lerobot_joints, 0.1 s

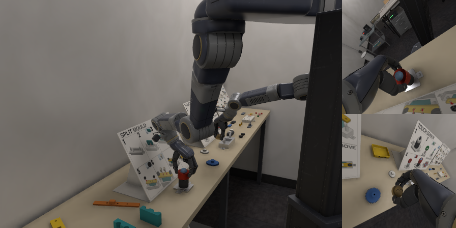R joints 18 60 -89 50 37 -43 49, 659 -104 142, 0 0 -100, 100 5 0, 32, tips 15 23 124, 24 69 125, 6 71 125, -10 43 56, -22 42 51. L joints -3 36 18 41 13 -104 -140, 452 166 74, 1 0 -100, 66 75 0, 44, tips 17 -17 124, 24 -76 126, 6 -76 125, -10 -43 56, -22 -42 51. Torso joints 769. Base. Camera -525 510 580, 93 -28 -23, -28 -96 0
{"right_j1.pos": 17.8, "right_j2.pos": 59.6, "right_j3.pos": -89.1, "right_j4.pos": 49.6, "right_j5.pos": 36.7, "right_j6.pos": -42.6, "right_j7.pos": 49.2, "right_grip.pos": 33, "right_thumb_x.pos": 15.0, "right_thumb_y.pos": 22.9, "right_thumb_z.pos": 124.0, "right_index_x.pos": 23.8, "right_index_y.pos": 69.0, "right_index_z.pos": 125.5, "right_middle_x.pos": 5.5, "right_middle_y.pos": 70.5, "right_middle_z.pos": 125.2, "right_ring_x.pos": -10.2, "right_ring_y.pos": 43.0, "right_ring_z.pos": 55.5, "right_little_x.pos": -22.0, "right_little_y.pos": 42.1, "right_little_z.pos": 50.6, "left_j1.pos": -3.4, "left_j2.pos": 36.3, "left_j3.pos": 17.5, "left_j4.pos": 40.8, "left_j5.pos": 13.2, "left_j6.pos": -104.1, "left_j7.pos": -140.0, "left_grip.pos": 46, "left_thumb_x.pos": 17.3, "left_thumb_y.pos": -17.1, "left_thumb_z.pos": 124.4, "left_index_x.pos": 24.1, "left_index_y.pos": -76.1, "left_index_z.pos": 125.5, "left_middle_x.pos": 5.9, "left_middle_y.pos": -75.8, "left_middle_z.pos": 125.4, "left_ring_x.pos": -10.1, "left_ring_y.pos": -42.8, "left_ring_z.pos": 56.1, "left_little_x.pos": -21.8, "left_little_y.pos": -41.9, "left_little_z.pos": 50.6, "t1.pos": 769.5, "forward.pos": 0.0, "left.pos": 0.0, "turn_left.pos": 0.0}

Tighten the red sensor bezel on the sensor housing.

{"right_j1.pos": 17.7, "right_j2.pos": 59.6, "right_j3.pos": -89.1, "right_j4.pos": 49.7, "right_j5.pos": 36.6, "right_j6.pos": -42.7, "right_j7.pos": 49.3, "right_grip.pos": 18, "right_thumb_x.pos": 16.9, "right_thumb_y.pos": 39.8, "right_thumb_z.pos": 120.0, "right_index_x.pos": 22.6, "right_index_y.pos": 59.3, "right_index_z.pos": 123.1, "right_middle_x.pos": 6.4, "right_middle_y.pos": 62.7, "right_middle_z.pos": 123.0, "right_ring_x.pos": -10.6, "right_ring_y.pos": 42.5, "right_ring_z.pos": 56.0, "right_little_x.pos": -21.5, "right_little_y.pos": 41.7, "right_little_z.pos": 51.0, "left_j1.pos": -3.3, "left_j2.pos": 40.2, "left_j3.pos": 11.8, "left_j4.pos": 33.9, "left_j5.pos": 10.1, "left_j6.pos": -105.7, "left_j7.pos": -150.6, "left_grip.pos": 30, "left_thumb_x.pos": 17.6, "left_thumb_y.pos": -57.1, "left_thumb_z.pos": 111.2, "left_index_x.pos": 21.8, "left_index_y.pos": -54.4, "left_index_z.pos": 120.4, "left_middle_x.pos": 5.9, "left_middle_y.pos": -55.8, "left_middle_z.pos": 119.2, "left_ring_x.pos": -10.3, "left_ring_y.pos": -43.1, "left_ring_z.pos": 56.0, "left_little_x.pos": -21.2, "left_little_y.pos": -41.5, "left_little_z.pos": 51.4, "t1.pos": 769.4, "forward.pos": 0.0, "left.pos": -0.1, "turn_left.pos": 0.0}
